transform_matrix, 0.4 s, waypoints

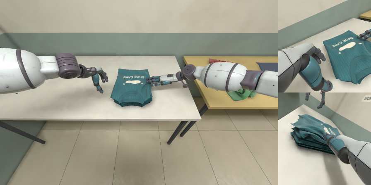R 761 -171 841, 5 20 -98, 39 90 21, 36, tips 73 128 92, 38 178 120, 6 190 126. L 667 231 977, -3 -20 -98, -100 2 3, 79, tips 21 -8 153, 30 -108 154, 5 -108 154. Base. Head 0 49. Camera 189 0 1450, 66 0 -75, 0 -100 0
right matrix: -0.918 0.393 0.050 0.761 0.395 0.896 0.205 -0.171 0.036 0.208 -0.978 0.841; gripper: 0.036; thumb: 0.073 0.128 0.092; index: 0.038 0.178 0.120; middle: 0.006 0.190 0.126
left matrix: -0.008 -0.999 -0.035 0.667 -0.979 0.015 -0.204 0.231 0.205 0.032 -0.978 0.977; gripper: 0.079; thumb: 0.021 -0.008 0.153; index: 0.030 -0.108 0.154; middle: 0.005 -0.108 0.154
base: 0.000 0.000 0.000
head: 0.001 0.851

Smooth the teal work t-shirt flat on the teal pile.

right matrix: -0.918 0.394 0.049 0.761 0.395 0.897 0.198 -0.177 0.034 0.201 -0.979 0.840; gripper: 0.035; index: 0.038 0.177 0.120; middle: 0.006 0.189 0.126
left matrix: -0.008 -0.999 -0.034 0.667 -0.979 0.015 -0.204 0.231 0.205 0.032 -0.978 0.977; gripper: 0.080
head: -0.001 0.851
